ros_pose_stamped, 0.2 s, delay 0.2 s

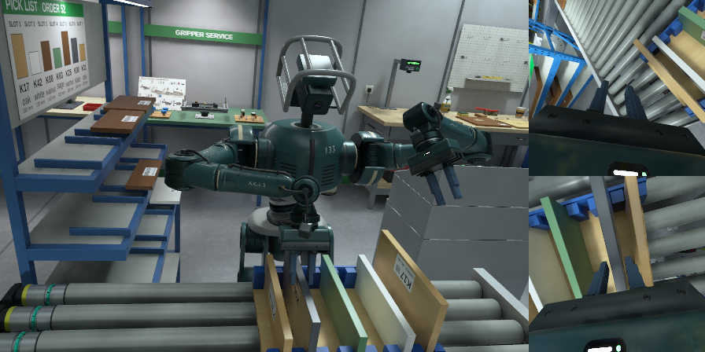R 494 -86 1049, 29 0 -96, 0 -100 0, 30. L 478 233 1259, 70 14 -70, -59 -44 -68, 30. Base. Camera 1189 -302 1580, -92 14 -37, 12 99 8
right_pose: {position: {x: 0.4939, y: -0.0863, z: 1.0491}, orientation: {x: -0.989, y: 0.001, z: -0.147, w: 0.000}}
right_gripper: {position: 0.0299}
left_pose: {position: {x: 0.4780, y: 0.2328, z: 1.2593}, orientation: {x: -0.798, y: 0.464, z: -0.287, w: 0.257}}
left_gripper: {position: 0.0299}
base: {forward: 0.0000, left: 0.0000, turn_left: 0.000}

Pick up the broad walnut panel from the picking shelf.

right_pose: {position: {x: 0.4906, y: -0.1139, z: 1.1121}, orientation: {x: -0.978, y: -0.091, z: -0.180, w: -0.053}}
left_pose: {position: {x: 0.4778, y: 0.2328, z: 1.2595}, orientation: {x: -0.798, y: 0.464, z: -0.287, w: 0.257}}
